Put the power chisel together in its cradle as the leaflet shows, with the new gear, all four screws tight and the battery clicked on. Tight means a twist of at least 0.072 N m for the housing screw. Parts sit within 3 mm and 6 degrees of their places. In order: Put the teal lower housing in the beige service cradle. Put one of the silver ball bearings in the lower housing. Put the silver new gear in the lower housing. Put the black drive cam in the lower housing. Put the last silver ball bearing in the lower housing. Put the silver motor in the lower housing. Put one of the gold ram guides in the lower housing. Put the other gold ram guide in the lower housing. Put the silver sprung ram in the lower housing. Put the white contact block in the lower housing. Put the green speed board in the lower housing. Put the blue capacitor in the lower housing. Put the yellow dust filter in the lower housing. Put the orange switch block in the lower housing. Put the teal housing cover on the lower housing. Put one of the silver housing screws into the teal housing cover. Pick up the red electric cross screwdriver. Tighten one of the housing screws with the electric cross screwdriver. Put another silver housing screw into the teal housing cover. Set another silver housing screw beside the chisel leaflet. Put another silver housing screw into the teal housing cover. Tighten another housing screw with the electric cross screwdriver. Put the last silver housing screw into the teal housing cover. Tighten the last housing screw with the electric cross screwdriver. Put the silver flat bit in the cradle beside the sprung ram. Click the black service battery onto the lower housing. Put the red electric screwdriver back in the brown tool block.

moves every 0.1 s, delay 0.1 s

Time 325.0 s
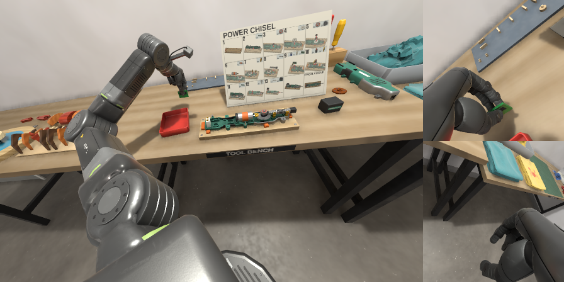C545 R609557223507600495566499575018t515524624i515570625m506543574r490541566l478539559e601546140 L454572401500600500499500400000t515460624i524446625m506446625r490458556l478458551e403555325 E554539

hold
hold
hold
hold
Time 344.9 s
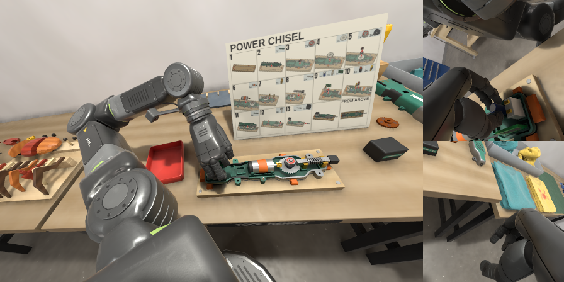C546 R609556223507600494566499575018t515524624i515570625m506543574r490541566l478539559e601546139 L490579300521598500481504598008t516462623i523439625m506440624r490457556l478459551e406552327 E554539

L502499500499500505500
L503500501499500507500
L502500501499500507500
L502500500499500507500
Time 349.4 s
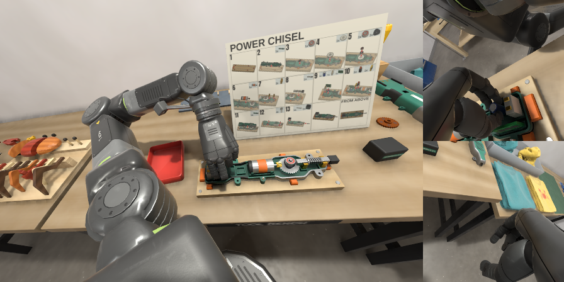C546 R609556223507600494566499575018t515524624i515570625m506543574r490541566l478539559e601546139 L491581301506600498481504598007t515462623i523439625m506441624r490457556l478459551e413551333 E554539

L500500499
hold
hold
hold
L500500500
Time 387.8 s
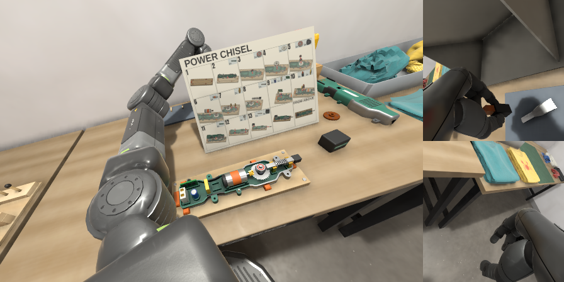C545 R610558223507600494566499575018t515524624i515570625m506543574r490541566l478539559e601546139 L494575399522594525425500567003t515466624i516440625m506455563r490458556l478458551e431553343 E554539

L451494493497485499500
L457496492496483499500
L457496491495482499500
L456496490495482499500e463495473
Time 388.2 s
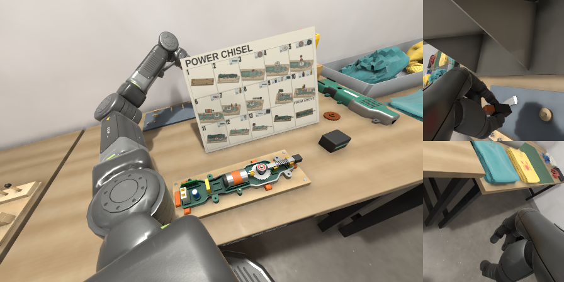C545 R610558223507600494566499575018t515524624i515570625m506543574r490541566l478539559e601546139 L477574396518595526413503550003t515466624i516440625m506455563r490458556l478458551e413551333 E554539

L455495488496482499500
L457494483496484499500
L464494470497490499500
L474495458497496499500
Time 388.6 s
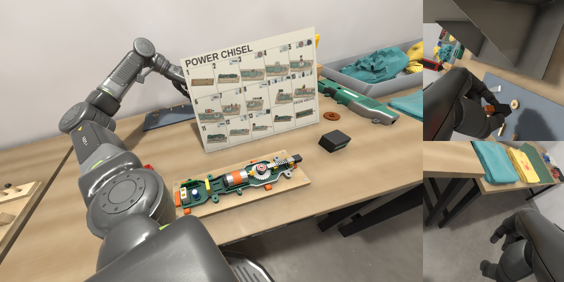C545 R610558223507600494566499575018t515524624i515570625m506543574r490541566l478539559e601546139 L459573390514596524404507527003t515466624i516440625m506455563r490458556l478458551e399549320 E554539

L480497450498500499500e470502458
L483498449498501499500
L485498450498503499500
L489498451498506499500
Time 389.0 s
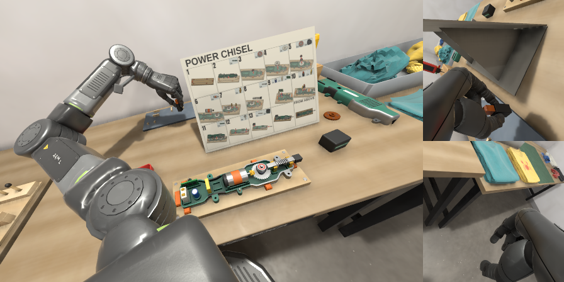C545 R610558223507600494566499575018t515524624i515570625m506543574r490541566l478539559e601546139 L450572367515596521404509527003t515466624i516440625m506455563r490458556l478458551e388549302 E554539

L499498454499512499500
L509498456500517500500
L517498459501520501500
L519498461501520500500
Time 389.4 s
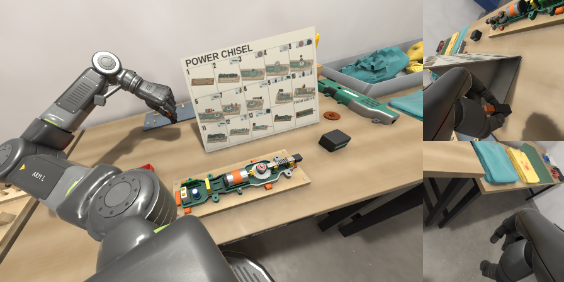C545 R610558223507600494566499575018t515524624i515570625m506543574r490541566l478539559e601546139 L453571349520596518412509546003t515466624i516440625m506455563r490458556l478458551e385552294 E554539

L518497461501520500500
L517496462501520500500
L517495462501520500500
L519495462501520500500
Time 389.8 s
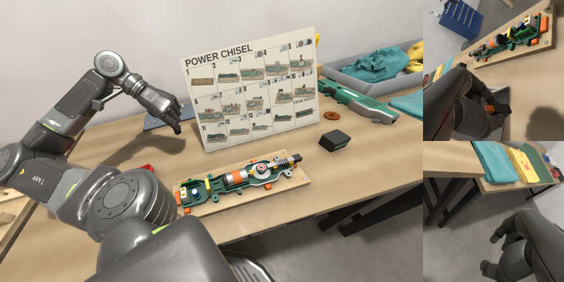C545 R610558223507600494566499575018t515524624i515570625m506543574r490541566l478539559e601546139 L460570333524596514428508569003t515466624i516440625m506455563r490458556l478458551e385553295 E554539

L526495467501519500500
L534496472502519500500
L543497477502519499500
L547497480502519498500
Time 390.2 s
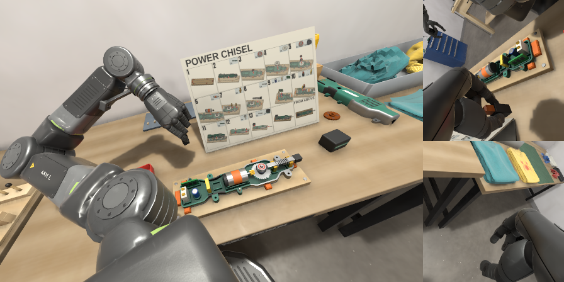C545 R610558223507600494566499575018t515524624i515570625m506543574r490541566l478539559e601546139 L471569322527596510447506584003t515466624i516440625m506455563r490458556l478458551e390552306 E554539

L548498481502520498500
L546499481502519498500
L545498480502518498500
L543497481502518498500
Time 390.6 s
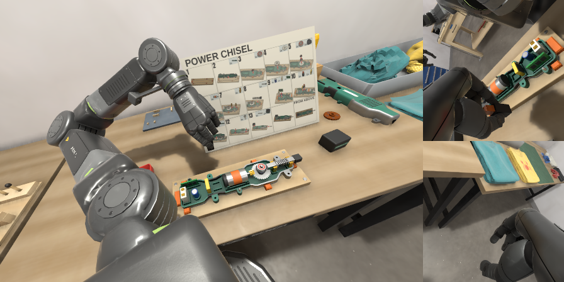C545 R610558223507600494566499575018t515524624i515570625m506543574r490541566l478539559e601546139 L491568314531595505472504596003t515466624i516440625m506455563r490458556l478458551e406551327 E554539

L534498485502515499500
L523499490502510499500
L511499495
L503499498500501499500
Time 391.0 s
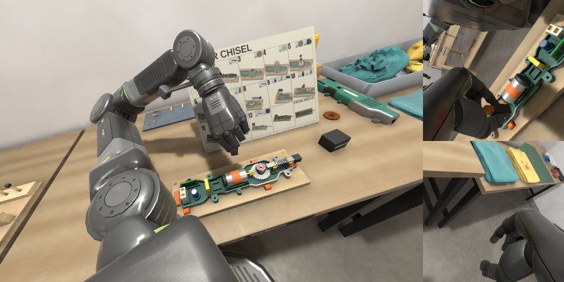C545 R610558223507600494566499575018t515524624i515570625m506543574r490541566l478539559e601546139 L503568308532595502490501600003t515466624i516440625m506455563r490458556l478458551e419551338 E554539

hold
hold
L499499500
hold
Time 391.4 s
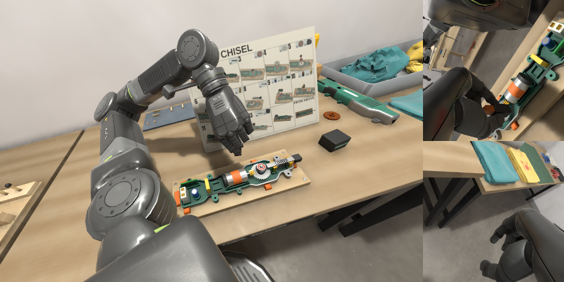C545 R610558223507600494566499575018t515524624i515570625m506543574r490541566l478539559e601546139 L504568308533594502491502600003t515466624i516440625m506455563r490458556l478458551e419551338 E554539

L499499500
L499499501
hold
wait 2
B498497505
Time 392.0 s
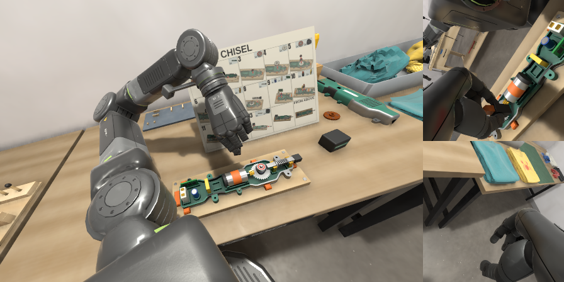C545 R610558223507600494566499575018t515524624i515570625m506543574r490541566l478539559e601546139 L504568309533594502491502600003t515466624i516440625m506455563r490458556l478458551e419551338 E554539

Lt502487495r500499500 B494490519
B489480537
B485472551
B484470555
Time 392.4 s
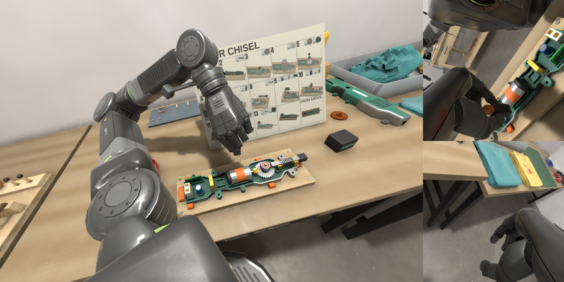C546 R610558223507600494566500575018t515524624i515570625m506543574r490541566l478539559e603546138 L504568308533594501490502600003t516466624i516440625m506455563r490457556l478458551e417551333 E554539

B486474548
B490482533
L500501504500500500500 B496492514
hold
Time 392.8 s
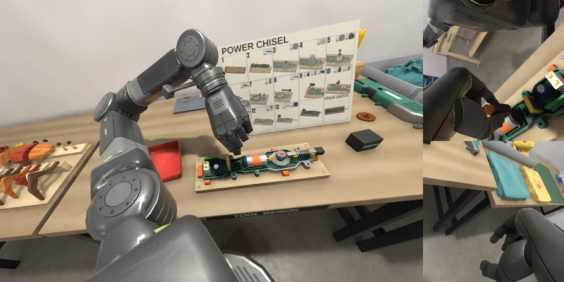C545 R610558223507600495566499575018t515524624i515570625m506543574r490541566l478539559e601547141 L504568309533594502491501600003t516466624i516440625m506455563r490457556l478458551e419551339 E554539

hold
L500500500
hold
hold
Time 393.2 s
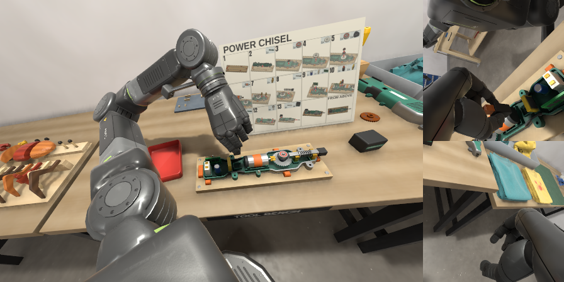C545 R610558223507600494566499575018t515524624i515570625m506543574r490541566l478539559e601546139 L504568308533594502491501600003t516466624i516440625m506455563r490457556l478458551e419551337 E554539

hold
hold
L500500500
L500504500
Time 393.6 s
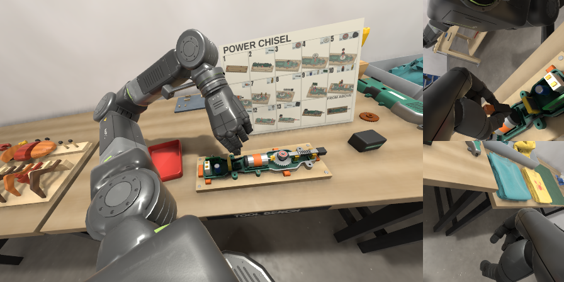C545 R610558223507600494566499575018t515524624i515570625m506543574r490541566l478539559e601546139 L504568308533594502491501600003t516466624i516440625m506455563r490457556l478458551e419551337 E554539

L499508500500501500500
L500513499
L500516499500501500500
L500518499500502500500
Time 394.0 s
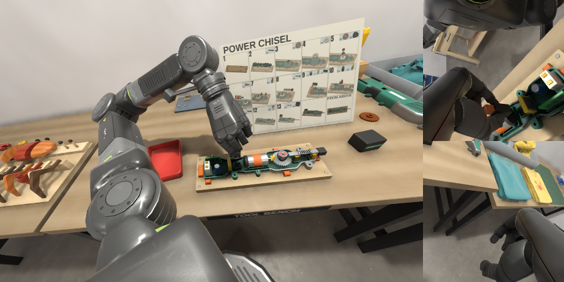C545 R610558223507600494566499575018t515524624i515570625m506543574r490541566l478539559e601546139 L504573308533594502492501600003t516466624i516440625m506455563r490457556l478458551e418551337 E554539

L500518499
L500514498
L500510499
hold
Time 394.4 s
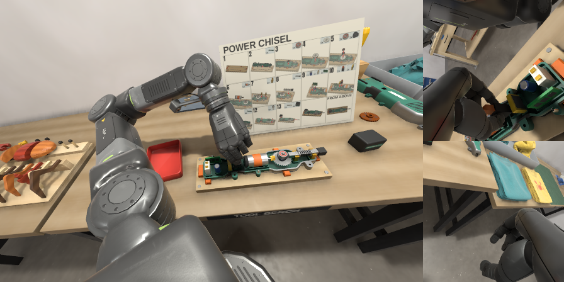C545 R610558223507600494566499575018t515524624i515570625m506543574r490541566l478539559e601546139 L504579308533594501493501600003t516466624i516440625m506455563r490457556l478458551e416552336 E554539

hold
hold
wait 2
L499500499
L498501499
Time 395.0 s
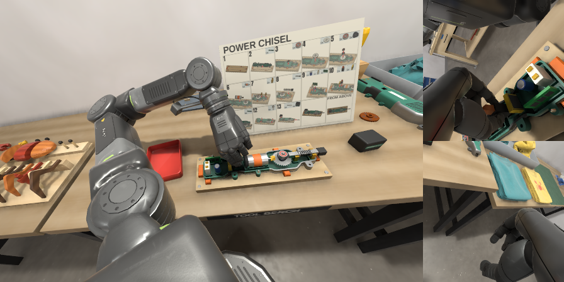C545 R610558223507600494566499575018t515524624i515570625m506543574r490541566l478539559e601546139 L504580308533594501493501600003t516466624i516440625m506455563r490457556l478458551e416552335 E554539

hold
hold
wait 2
L499500500
L499502500
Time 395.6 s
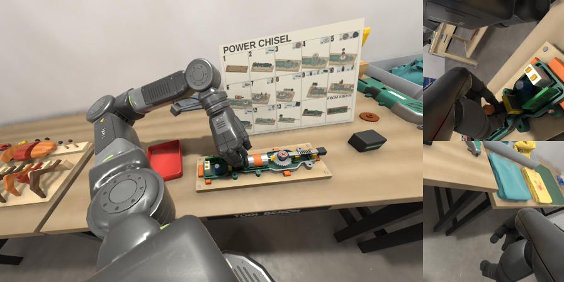C545 R610558223507600494566499575018t515524624i515570625m506543574r490541566l478539559e601546139 L503581308533594501493501600003t516466624i516440625m506455563r490457556l478458551e415552335 E554539

L499503500
L499502500
hold
hold
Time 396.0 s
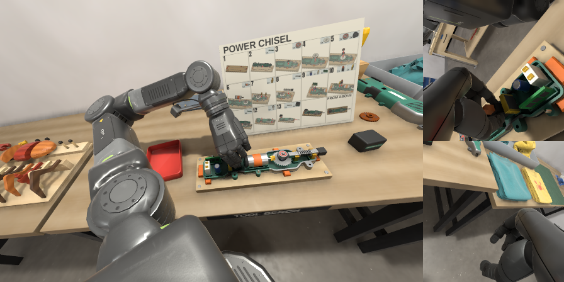C545 R610558223507600494566499575018t515524624i515570625m506543574r490541566l478539559e601546139 L503582308533594501493501600003t516466624i516440625m506455563r490457556l478458551e415551335 E554539

L500501500499501500500t501492498i502509497
L500502501498501500500t500496499i501506498
L500503501m500500501r500500501
L500503500r500501501l501501501
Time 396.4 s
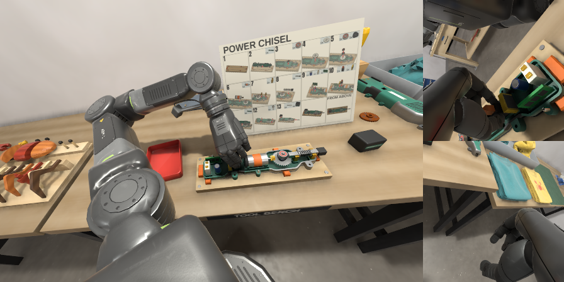C545 R610558223507600494566499575018t515524624i515570625m506543574r490541566l478539559e601546139 L503583309533594499494503600004t516467624i516440625m506455563r490457556l478458551e415552335 E554539

Lm500500502
Lt501494499i501507498
Lt501493498i501508497m500501500
Lt501491498i501510497m500500499r500499499
Lt501493498i501508498
Lt500498500i500503500m500499500r500500499
Lt500501500i500499500m500500501r500501500
Lt500502500i500499500
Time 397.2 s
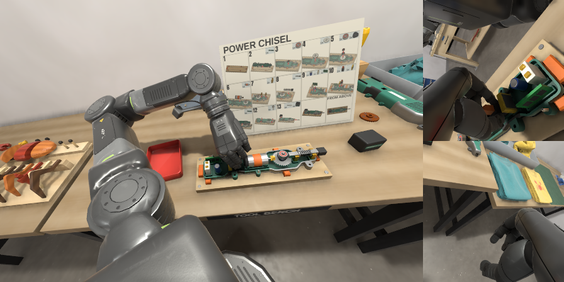C545 R610558223507600494566499575018t515524624i515570625m506543574r490541566l478539559e601546139 L503583309533594499494503600005t515467624i515439626m506455564r490458557l479459552e415552335 E554539

L500501500t500502500i500498500
Lt500503500i500498500
Lt500504500i500495500m500500501r500500502l500500501
Lt500504500m500500502r500502503l500501502
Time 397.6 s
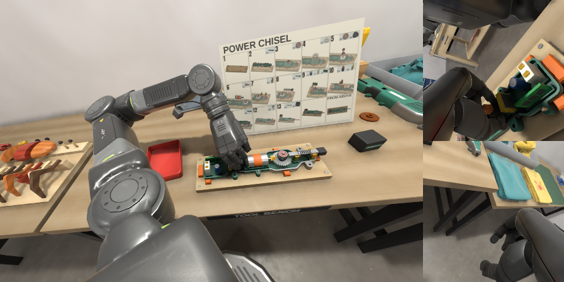C545 R610558223507600494566499575018t515524624i515570625m506543574r490541566l478539559e601546139 L503584309533594499494503600010t515470624i516436626m506455565r490458557l479459552e415552335 E554539

Lt500503500m500503505r500501506l500502505
Lm500502505r500500504
Lm500500503r500500504l500500503
Lm500500503l501500502
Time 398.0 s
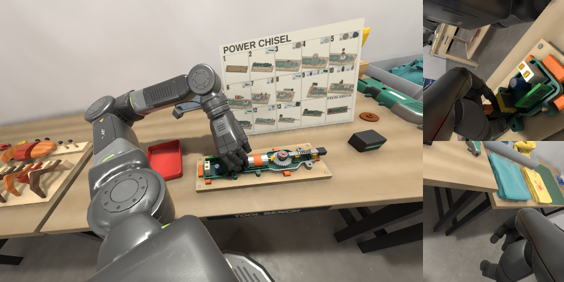C545 R610558223507600494566499575018t515524624i515570625m506543574r490541566l478539559e601546139 L503583309533594499494503600013t515473624i516433626m506457569r490459564l478461557e415552335 E554539

Lm500500503r500500502
Lm500499504r500500502l500500502
Lm500499505
Lm500499506l500500501
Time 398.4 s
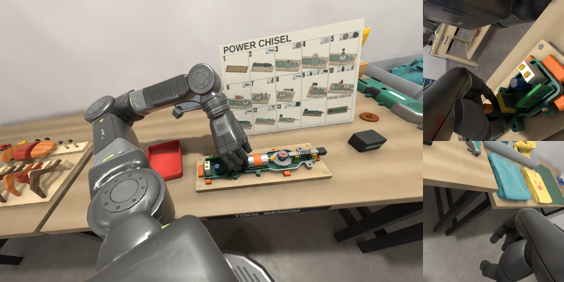C545 R610558223507600494566499575018t515524624i515570625m506543574r490541566l478539559e601546139 L503583309533594499494503600013t515473624i516433626m507457571r490460566l478461559e415552335 E554539

L500499500m499499506
L499495500m499498506
L499489499
L500481499
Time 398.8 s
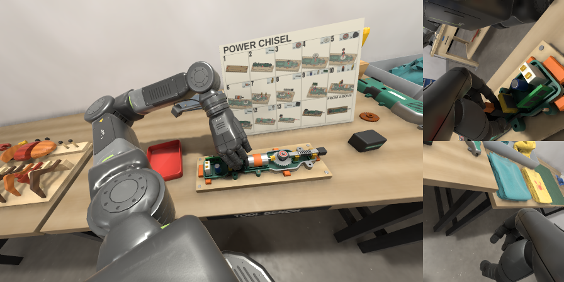C545 R610558223507600494566499575018t515524624i515570625m506543574r490541566l478539559e601546139 L503581309533594499494503600014t515473624i516433626m506456578r490460566l479461560e415551335 E554539

L500474499m500500499
L500469498m500500498
L500473498
L500485499m500501498
